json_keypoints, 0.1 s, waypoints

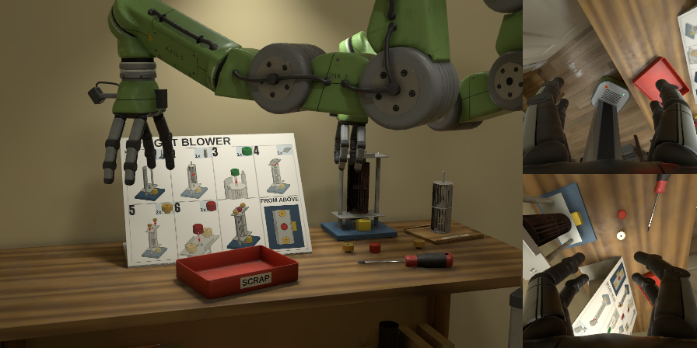R 513 -301 1060, 6 5 -100, -69 72 0, 70, tips 19 -43 146, 18 43 146, -18 43 147, -18 -43 146. L 516 280 1113, 0 0 -100, 45 -89 0, 126, tips 18 74 147, 18 -74 147, -18 -74 147, -18 74 147. Base. Camera -372 916 1298, 68 -71 -18, -72 -69 0
{"right": {"points": [506.7, -306.6, 1179.4, 544.3, -333.1, 1059.8, 482.4, -268.1, 1059.6], "thumb": [18.7, -43.0, 146.4], "index": [18.4, 42.7, 146.4], "middle": [-18.4, 42.8, 146.7], "ring": [-18.4, -42.7, 146.5]}, "left": {"points": [516.4, 280.4, 1232.9, 548.8, 214.7, 1113.0, 483.6, 345.4, 1112.8], "thumb": [18.4, 74.0, 146.6], "index": [18.4, -74.1, 146.5], "middle": [-18.4, -74.1, 146.5], "ring": [-18.4, 74.1, 146.5]}, "base": [0.0, 0.0, 0.000]}

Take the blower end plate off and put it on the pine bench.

{"right": {"points": [518.0, -329.4, 1208.6, 555.2, -356.0, 1088.9, 492.5, -291.2, 1088.9], "index": [18.4, 43.0, 146.4], "middle": [-18.4, 43.1, 146.7], "ring": [-18.4, -42.1, 146.5]}, "left": {"points": [516.4, 279.8, 1233.0, 548.9, 214.2, 1113.1, 483.6, 344.9, 1112.9]}, "base": [0.4, 0.2, 0.000]}
